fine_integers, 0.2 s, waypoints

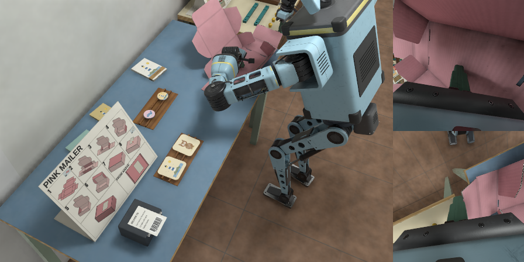R 365 -272 874, 0 18 -98, 0 98 18, 0. L 418 27 816, 1 -65 -76, -1 76 -65, 0. Base. Camera -253 1346 2041, 38 -52 -77, -81 -59 0
36451,-27179,87428,-21,31265,2809,0,41812,2701,81558,-227,29447,-10781,0,0,0,0

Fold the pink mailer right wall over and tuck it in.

36522,-26222,88134,-23,31293,2317,0,41737,2639,80445,-273,29592,-10594,0,-9,2,0
